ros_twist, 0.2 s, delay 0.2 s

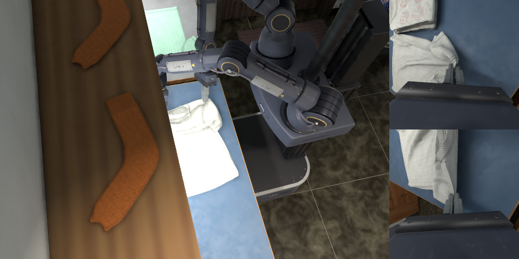R 366 -77 63, 9 54 -84, 18 -83 -52, 2. L 584 -47 66, 19 40 -90, 22 -91 -36, 4. Base. Camera 714 683 1450, -17 -41 -90, -96 27 7

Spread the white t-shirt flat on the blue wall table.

right_twist: {linear: {x: 0.003, y: -0.041, z: -0.070}, angular: {x: 0.07, y: 0.02, z: 0.08}}
right_gripper: {position: 0.000}
left_twist: {linear: {x: 0.003, y: -0.037, z: -0.074}, angular: {x: 0.18, y: 0.02, z: 0.04}}
left_gripper: {position: 0.000}
cmd_vel: {linear: {x: 0.000, y: 0.000}, angular: {z: 0.00}}
